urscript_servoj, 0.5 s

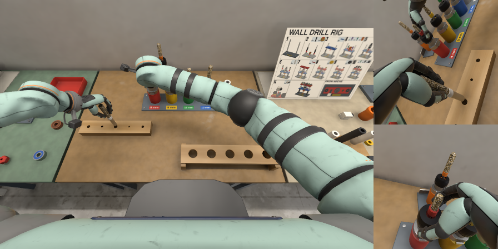R joints 73 0 -60 61 43 -85 130, 574 156 938, 17 41 -90, 93 -38 1, 54, tips 12 5 105, 20 72 106, 5 72 106. L joints 33 89 -47 125 74 -43 37, 412 302 930, 0 0 -100, -87 50 0, 9, tips 13 -28 104, 20 -50 105, 5 -49 106. Torso joints 286. Base. Head 0 56. Camera 106 4 1396, 49 0 -87, 0 -100 0
servoj([1.2677, 0.0018, -1.0393, 1.0637, 0.7508, -1.4844, 2.2632]) # right
rq_move(84) # right
set_thumb([0.012, 0.005, 0.105]) # right
set_index([0.020, 0.072, 0.106]) # right
set_middle([0.005, 0.072, 0.106]) # right
servoj([0.5686, 1.5619, -0.8263, 2.1754, 1.2900, -0.7534, 0.6405]) # left
rq_move(228) # left
set_thumb([0.013, -0.028, 0.104]) # left
set_index([0.020, -0.050, 0.105]) # left
set_middle([0.005, -0.049, 0.106]) # left
set_torso([0.286])
set_base([0.000, 0.000, 0.0000])
set_head([-0.0005, 0.9790])

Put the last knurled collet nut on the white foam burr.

servoj([1.2323, 0.2480, -0.8639, 1.5777, 1.0286, -1.9300, 2.3618]) # right
rq_move(76) # right
set_thumb([0.013, 0.005, 0.105]) # right
set_index([0.020, 0.074, 0.106]) # right
set_middle([0.005, 0.074, 0.105]) # right
servoj([1.0618, 1.3704, -0.8160, 2.2166, 1.6272, -1.3048, 0.9958]) # left
rq_move(255) # left
set_thumb([0.015, -0.044, 0.099]) # left
set_index([0.018, -0.041, 0.102]) # left
set_middle([0.005, -0.042, 0.102]) # left
set_torso([0.285])
set_base([0.000, 0.000, 0.0001])
